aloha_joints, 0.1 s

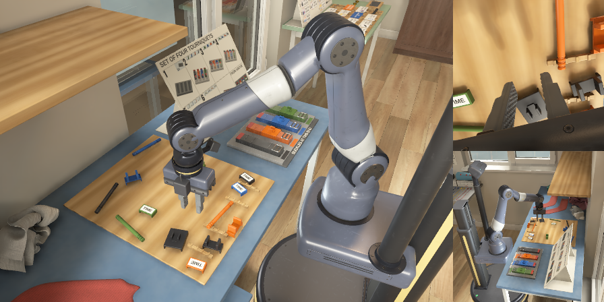R joints -37 30 83 0 68 -52, 423 273 72, 0 -1 -100, -100 2 0, 31. Torso joints 325. Base. Camera 138 769 698, 28 -73 -63, -93 -37 0
[-0.645, 0.519, 1.441, -0.002, 1.186, -0.901, 0.28, 0.325, 0.000, 0.000, 0.000]

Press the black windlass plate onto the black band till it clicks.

[-0.711, 0.610, 1.314, -0.001, 1.212, -0.978, 0.28, 0.325, 0.000, 0.000, 0.000]
